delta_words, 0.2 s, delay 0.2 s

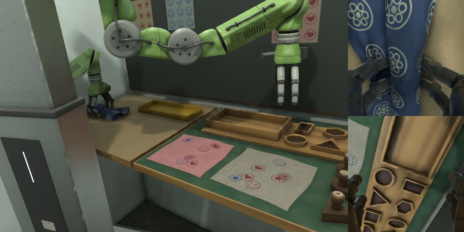R 319 250 769, 0 100 0, 28 0 96, 126, tips 18 -74 147, 18 74 147, -18 74 147, -18 -74 147. L -378 381 1144, 0 100 0, -62 0 -78, 42, tips 19 27 147, 18 -31 147, -18 -29 146, -18 28 146. Base. Camera 398, -4 35 93, 100 10 0

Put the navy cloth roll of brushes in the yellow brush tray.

R right 0m500500500r500500500 L up 3 close 15t500490497i500514496m500513497r500487497 B500500500
